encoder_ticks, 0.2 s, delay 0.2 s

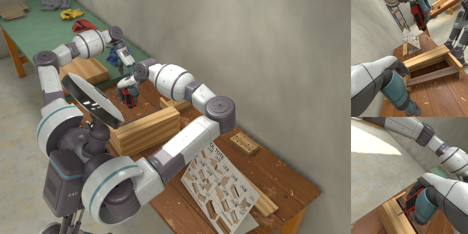R joints 125 3 -89 101 111 -53 -18, 446 341 387, 1 1 -100, -38 93 1, 33, tips 2 30 150, 29 79 153, 7 89 155. L joints 134 77 -113 73 133 -87 -89, 629 625 309, -1 -1 -100, -14 99 -1, 103, tips 21 4 153, 30 -119 155, 6 -120 154. Torso joints 468. Base. Camera -249 -894 1500, 47 58 -66, 77 -64 -1
3473,2086,1039,3200,3312,1439,1846,33,2,30,150,29,79,153,7,89,155,3576,2926,759,2881,3560,1060,1037,103,21,4,153,30,-119,155,6,-120,154,468,0,0,2048

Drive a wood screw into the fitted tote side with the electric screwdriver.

3485,2005,1057,3191,3324,1441,1846,18,19,75,134,29,54,143,7,68,147,3580,2927,760,2883,3559,1060,1040,103,21,4,153,30,-119,155,6,-120,154,466,0,0,2048
